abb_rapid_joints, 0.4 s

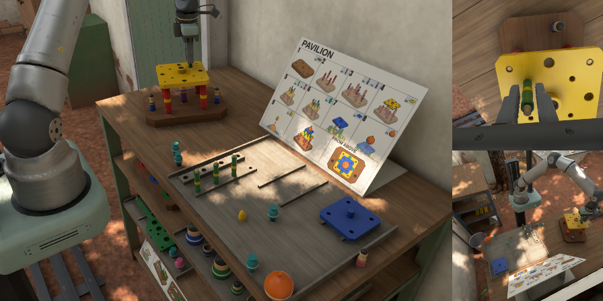R joints -47 45 -29 74 22 67 38, 575 319 1035, 0 0 -100, -36 -93 0, 21. Torso joints 572. Base. Camera -2 -743 1533, 46 67 -59, 83 -56 0
MoveAbsJ [-47.4,44.9,-28.6,73.7,21.8,66.8,38.4], vmax, fine, tool0;
g_MoveTo 20.8;
Set_torso [572.2];
Set_base [0.0,0.0,0.0];

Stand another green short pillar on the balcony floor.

MoveAbsJ [-47.4,44.5,-28.7,73.4,21.6,67.3,38.5], vmax, fine, tool0;
g_MoveTo 30.4;
Set_base [0.0,-0.2,0.0];
